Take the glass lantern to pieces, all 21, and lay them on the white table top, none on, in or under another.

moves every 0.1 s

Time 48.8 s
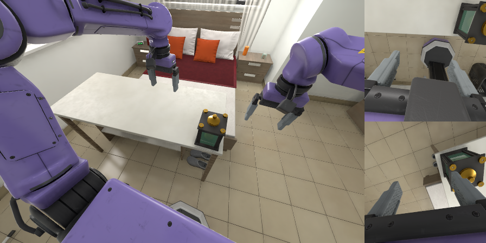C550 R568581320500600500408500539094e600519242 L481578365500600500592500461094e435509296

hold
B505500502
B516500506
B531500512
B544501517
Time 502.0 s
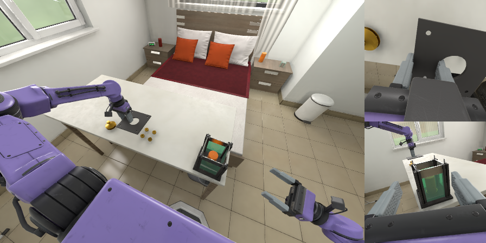C550 R580623283422497563563500578094e615591172 L416641372501600499593498464043e387551300

L454514519
L462521517
L470530514
L480539509
L489543505
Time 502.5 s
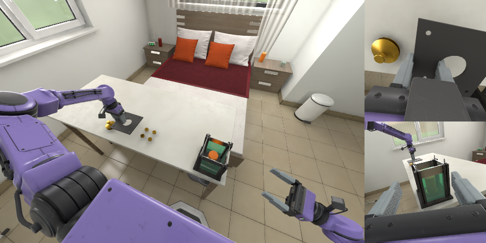C550 R580623283422497563563500578094e616591172 L402652378501600499593499464043e390556306

L497540501
L500534499
L501524499e504511507
L501515499
L501507499
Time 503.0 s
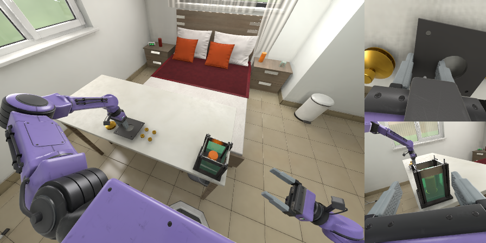C550 R580623283422497563563500578094e615591172 L400667378501600500593499464043e393562311

hold
L501499499500500500500
hold
hold
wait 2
L501499500
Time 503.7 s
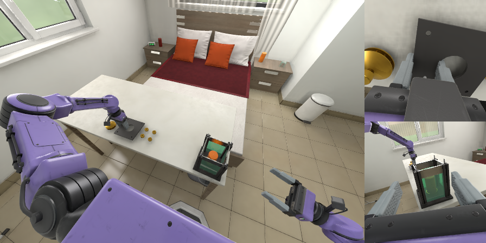C550 R580623283422497563563500578094e615591172 L401667378500600500593500464043e393562311

L501500500
L501501500
hold
L500501500
L500502500
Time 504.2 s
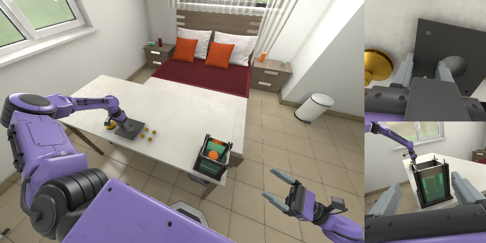C550 R580623283422497563563500578094e615591172 L401668378500600500593500464043e393562311

L499503499
L499503498
L500502499
hold
L501501500
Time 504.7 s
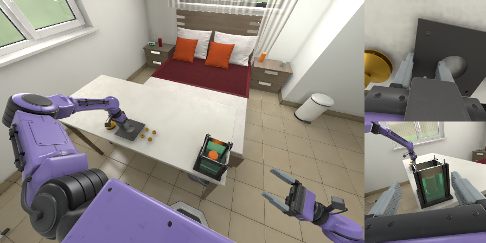C550 R580623283422497563563500578094e615591172 L401670378500600500593500464043e394563312

L501502500
L501503499
L500502500
L500499500
hold
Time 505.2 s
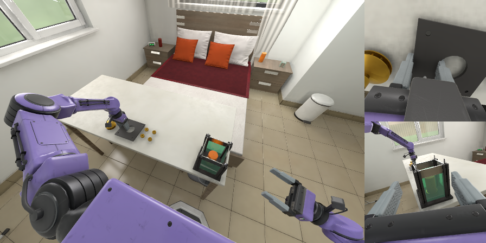C550 R580623283422496563563500578094e615591172 L400670378500600500593500464043e394563313

hold
hold
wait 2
L500500500500500500515
hold
hold
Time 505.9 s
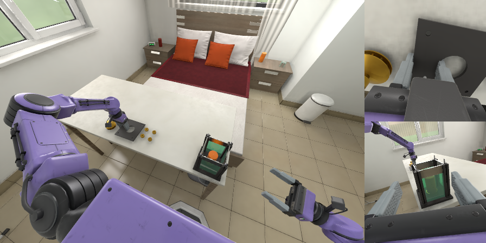C550 R580623283422497563563500578094e615591172 L401670378500600500593500464043e394563313

hold
hold
hold
hold
hold
L500493500
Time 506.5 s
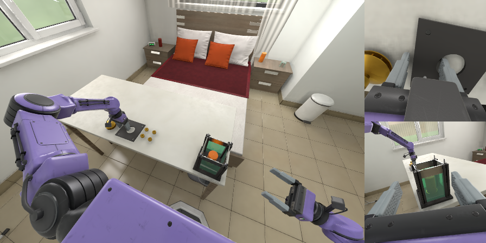C550 R580623283422497563563500578094e615591172 L401670378500600500593500464058e394563313

L501485500
L501470500
L504458498500500500496
L514451494
L526452488500501500495e492476482
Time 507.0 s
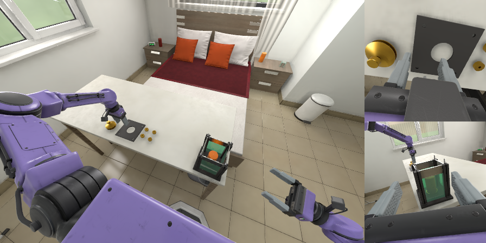C550 R580623283422496563563500578094e616591172 L404655377501600501593500464049e390557307

L537459482e498471485
L544465479499501500495e505468490
L548470477e516460497
L550472477499501500495
L549472477
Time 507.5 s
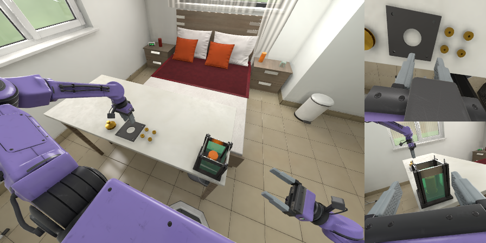C550 R580623283422496563563500578094e615591172 L424639368500600501593500463039e393542303

L547472477499501500496
L547470477e515474494
L549470477499501500495e516476495
L550471477e517477496
L550472477499501500496e520477497
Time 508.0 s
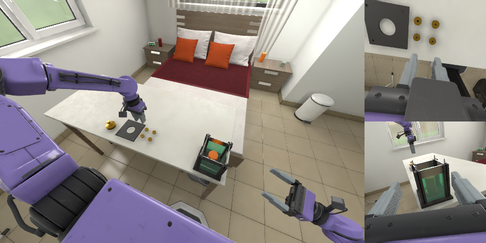C550 R580623283422497563563500578094e615591172 L445626358500600501592500462026e401529300

L549473478e521478497
L549474478e523479497
L552478478e526481500
L555483478500501499500e530483504
L556490477e533485507
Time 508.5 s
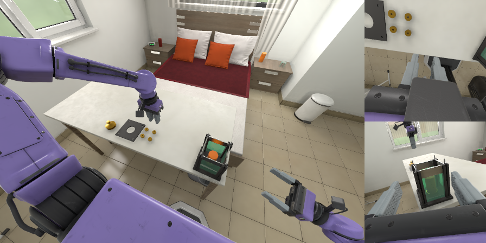C550 R580623283422497563563500578094e615591172 L468616349499600501592501461026e412520300

L556495476499501499497e535487508
L555499475e538489508
L556500475e541491508
L557501475500501499500e543492508
L559501475e545494507
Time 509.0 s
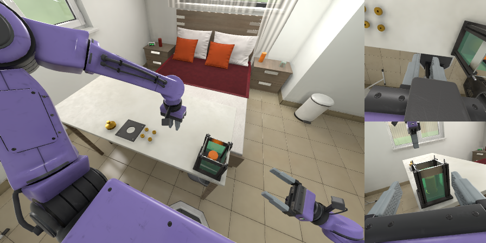C550 R580623283422497563563500578094e615591172 L493615338499600501592501460023e430514303

L558502475e545496505
L557502474499501499500
L556503473
L554506473
L548516477
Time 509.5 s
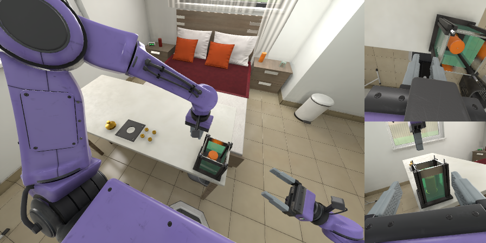C550 R580623283422497563563500578094e615591172 L517617327499600500591501459023e451513304

L539525483e540512506
L526527489e529513508
L514523494
L506514497
hold
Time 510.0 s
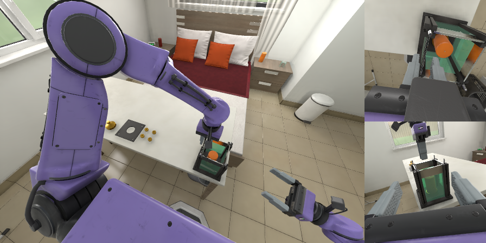C550 R580623283422497563563500578094e615591172 L526626323500600500591500459023e464518306

hold
L500501499
hold
hold
L499501500
L498502500500500500497
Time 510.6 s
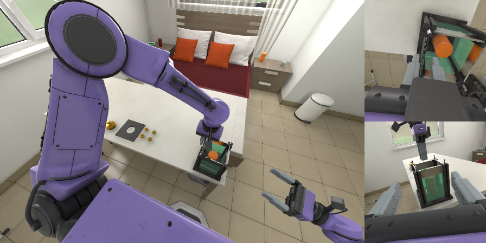C550 R580623283422497563563500578094e615591172 L526626323500600500591500459023e464518306

L498505500
L498508500500501500497
L499510501
L499510501500500500497
L500510501
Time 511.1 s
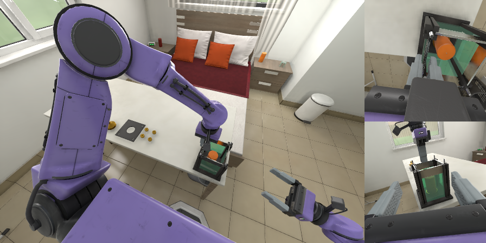C550 R580623283422497563563500578094e615591172 L526630324500600500591500458014e465519307

L500509500
L500508500
L499505500
hold
L499501500
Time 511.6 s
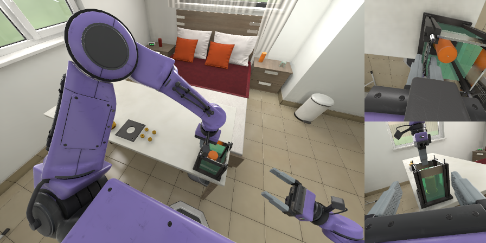C550 R580623283422497563563500578094e615591172 L526633324500600500591500459014e467520308

hold
hold
L500500500500500500497
L500500500500500500497
L500500500500500500497
L500500500500500500497
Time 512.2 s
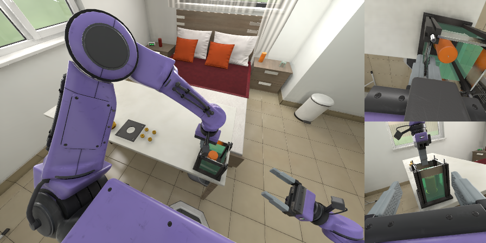C550 R580623283422497563563500578094e615591172 L526633324500600500591500459007e467520308

hold
L500499500500500500497
hold
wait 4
L499499500
L499498499
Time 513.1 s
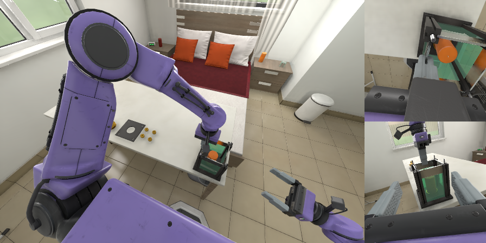C550 R580623283422497563563500578094e615591172 L526633324500600500591500459003e467520308

L500496500
L500494500
L500493500
L500493499
L500493500
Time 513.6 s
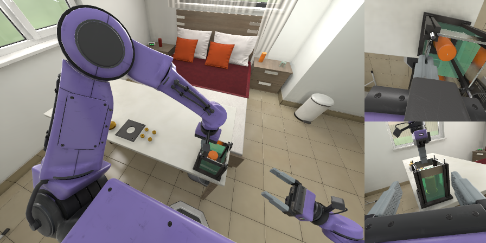C550 R580623283422496563563500578094e615591172 L526631323500600500591500459003e466519307

L499493500
L499493501
L499494500
L500494500
L500493500
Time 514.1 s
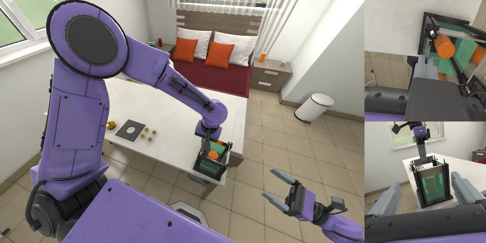C550 R580623283422496563563500578094e615591172 L525628324500600500591500459003e464518306

L500493500
L500493500
L500493500
L500493500
L500494500
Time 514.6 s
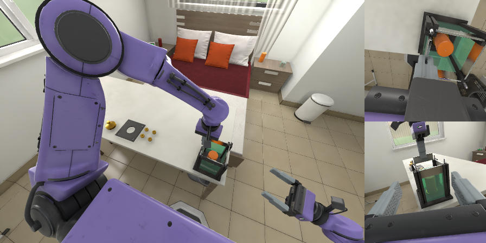C550 R580623283422496563563500578094e615591172 L525624324500600500591500459003e463516305

L499496500
L499497500
hold
hold
hold
L500494500
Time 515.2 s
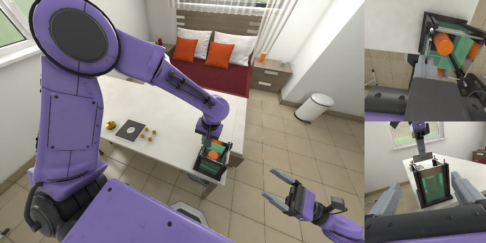C550 R580623283422497563563500578094e615591172 L525623324500600500591500459003e462516305

L499488502501501500500e493498499
L499483511503505501500
L498483523506511502500
L497488533508515504500
L497495539510518504500
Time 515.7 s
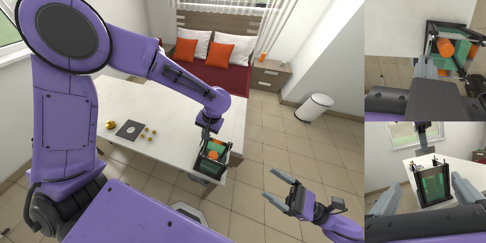C550 R580623283422497563563500578094e615591172 L525617329499600505587503451003e460515305

L497500542511519505500
L497501543511519504500e502508509
L497500542511519504500e501508510
L497500542511519504500e500508509
L497499542512520504500e500507508
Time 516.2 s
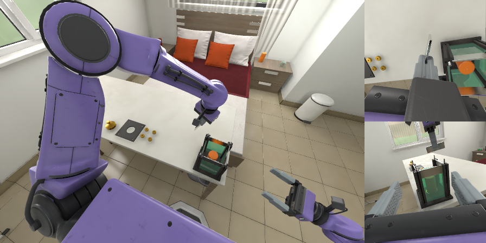C550 R580623283422497563563500578094e615591172 L523617349496597523566520428003e460519309

L497499541512520505500e499507508
L497499541512519505500
L498500541512519504500
L501505540511519504500
L504510539511520504500
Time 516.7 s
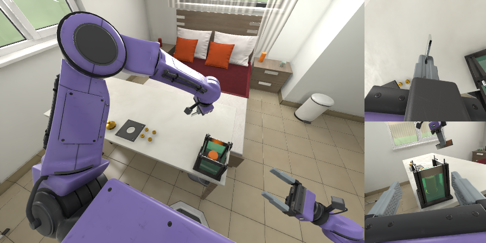C550 R580623283422497563563500578094e615591172 L522617368499591541541538417003e460522313

L507518537511520504500e507518514
L511524536512520504500e511522515
L514530534512520504500
L516533533511520504500
L516534533511520504500
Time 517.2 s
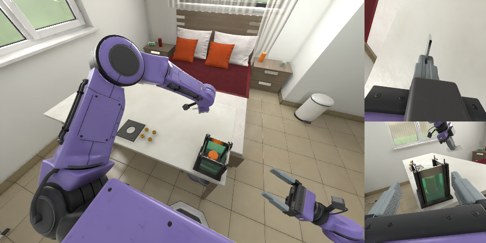C550 R580623283422497563563500578094e615591172 L527628384507583555511554416003e465532319

L517533533511520503500
L517533533512520503500
L517533533511519504500e516538512
L517537531511519504500e514543512
L516542528510517503500
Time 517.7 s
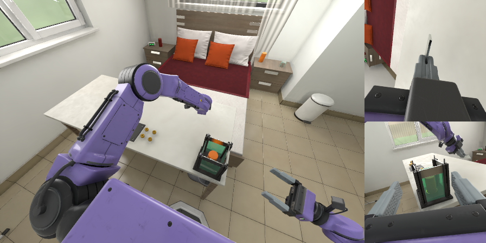C550 R580623283423497563563500578094e615591172 L534643400519574564483567427003e473549325

L512547519507512502500
L508547509504507501500
L504538502
L501527499
L500514499
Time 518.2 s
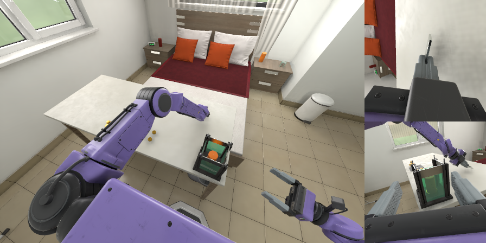C550 R580623283422497563563500578094e615591172 L537662404525571566474571434003e477566327

L500506499
L500502499
hold
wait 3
L499500500
L499501500
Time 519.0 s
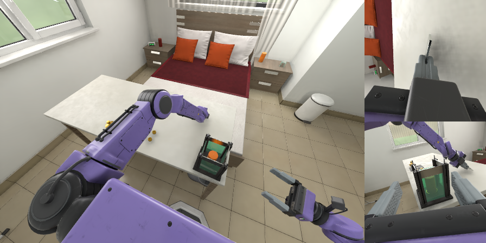C550 R580623283422497563563500578094e615591172 L537663404525571566474571434003e478567327

L498502500
L498502499500500499500
L498502499
L498503499
L498503500
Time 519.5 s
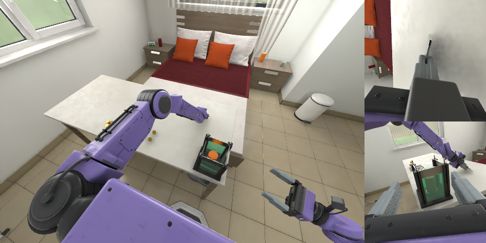C550 R580623283422497563563500578094e615591172 L537664404526570566475571434003e477568327

L499503500
L499502500
L499503500
L499503500
L499503500
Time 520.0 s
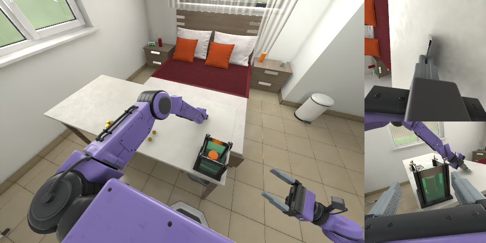C550 R580623283422497563563500578094e615591172 L536666404526570566474571434003e477569327

L499502500
L499503500
L499503500
L499503500
L500500500
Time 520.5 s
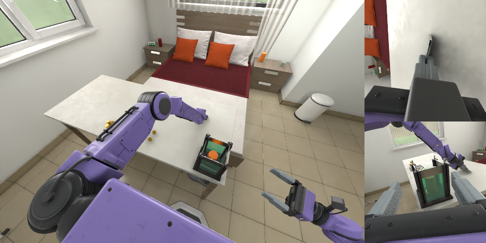C550 R580623283422496563563500578094e615591172 L536667404526570566474571434003e477570327

hold
hold
hold
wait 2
L500500500500500500511
hold
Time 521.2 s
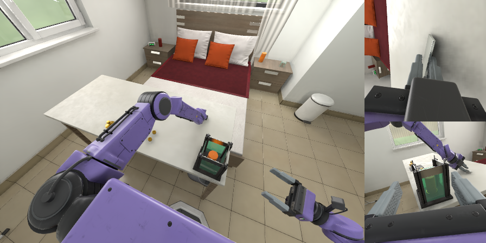C550 R580623283422497563563500578094e615591172 L536667404526570566474571434014e477570327

L500500501
hold
hold
hold
L499499499
L499499498
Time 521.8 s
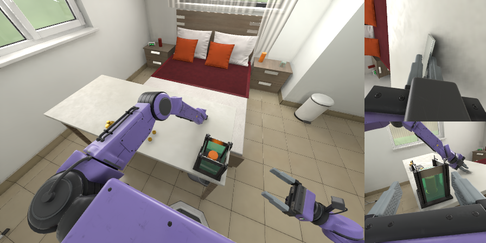C550 R580623283422497563563500578094e615591172 L536667404526570566474571434014e477570327

L498500496
L497500494
L497500493
L497499493
L497500492
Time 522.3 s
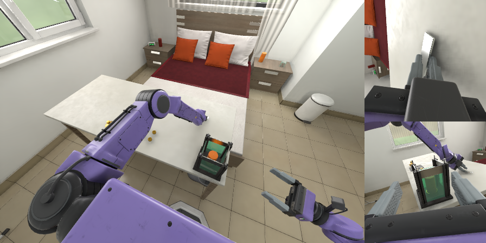C550 R580623283422496563563500578094e615591172 L535667402526570566474571434014e476568328

L497500492
L497500492
L497499492
L497499493
L497500492
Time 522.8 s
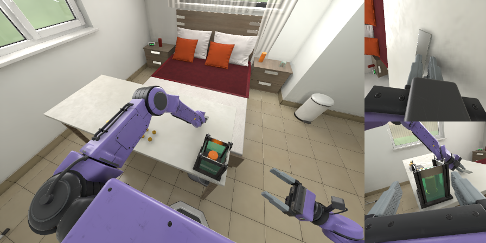C550 R580623283422496563563500578094e615591172 L534667398526570566475571434014e474566328

L497500494
hold
hold
hold
L500494499
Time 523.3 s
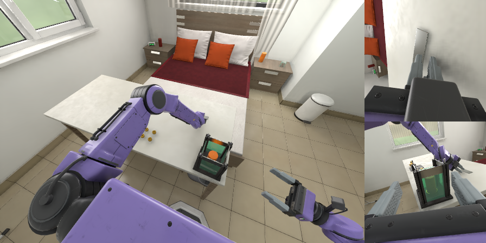C550 R580623283422497563563500578094e615591172 L533667397526570566474571434014e473565329

L500485498499500500500
L499470497
L499457496497500500503
L499450489494500502500
L498448482489501505500e502446480
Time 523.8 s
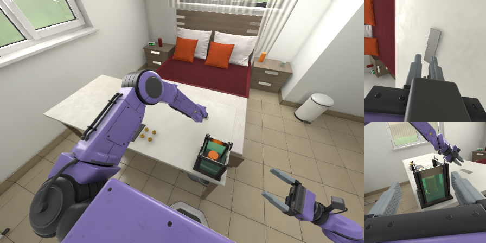C550 R580623283422496563563500578094e615591172 L533651394525574563474567431017e472552326

L496449474485501507500e489451483
L494449468483501508505e471461492
L493450464481501508500
L493450462480502508500
L497454458479503508500
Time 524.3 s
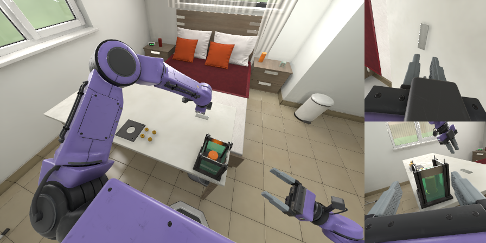C550 R580623283422496563563500578094e616591172 L530628379516590541466544417022e461534322

L502461452480503508500
L510473446482502508500
L515484442484501507500
L519493441486501506500e514497494
L521496442487501506500
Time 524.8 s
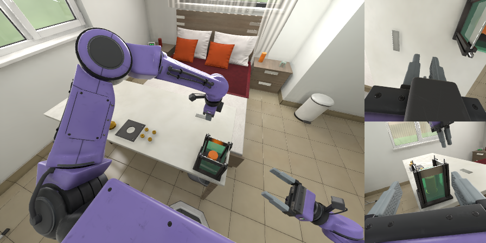C550 R580623283422496563563500578094e615591172 L534618358508598519461521410022e459529319

L522498442487501506500
L521500442487501505500
L519509448489501504500
L515518458491501503500
L510523475
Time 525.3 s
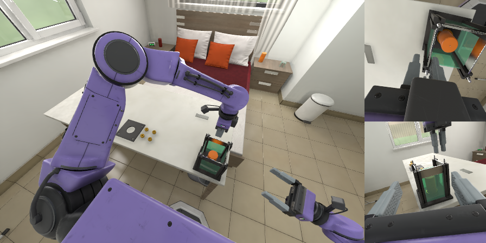C550 R580623283422496563563500578094e615591172 L543620334501600502459502409022e468529316

L505522488497500501500
L502514496
hold
hold
hold
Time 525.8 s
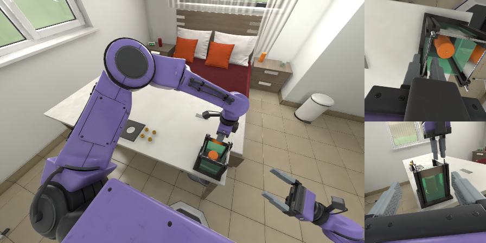C550 R580623283422497563563500578094e615591172 L545626331500600499459500409022e472532316

hold
L499502500
L499504499500500500497
L498508498
L498512498500500500496
L497514499
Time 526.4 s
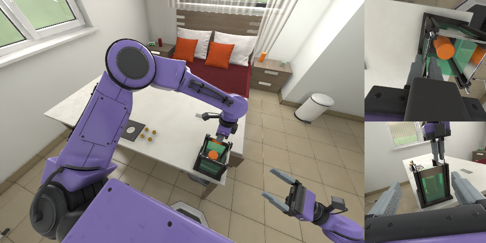C550 R580623283422496563563500578094e615591172 L544629330500600499459500409015e472532317

L497514499501500500500
L498511499e501505503
L499507499
hold
L500501500
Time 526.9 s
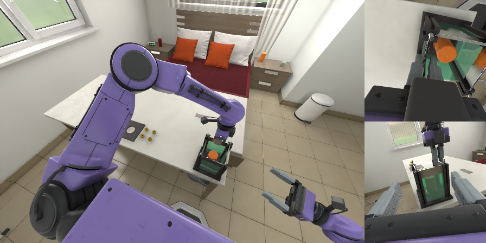C550 R580623283422497563563500578094e615591172 L543633330500600500459500409015e473534318

hold
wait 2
L500500500500500500497
L500500500500500500497
L500500500500500500497
hold
